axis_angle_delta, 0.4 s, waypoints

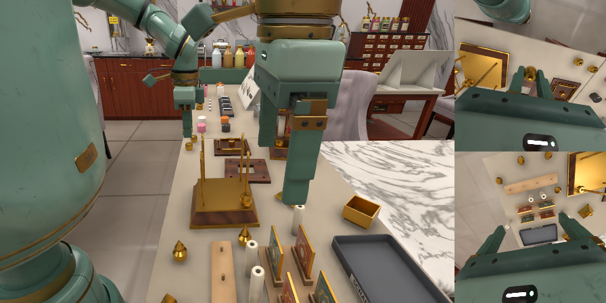R 399 -99 257, 0 0 -100, 0 100 0, 110. L 267 288 138, 0 0 -100, 0 100 0, 25. Base. Camera 325 -337 386, 7 89 -44, 100 -7 2

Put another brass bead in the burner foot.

right position: 0.0 0.0 0.0
left position: 3.0 -3.9 5.8; rotation: 0.13 0.96 -0.25 0.2; gripper: 1.9
base: 0.0 0.0 0.0
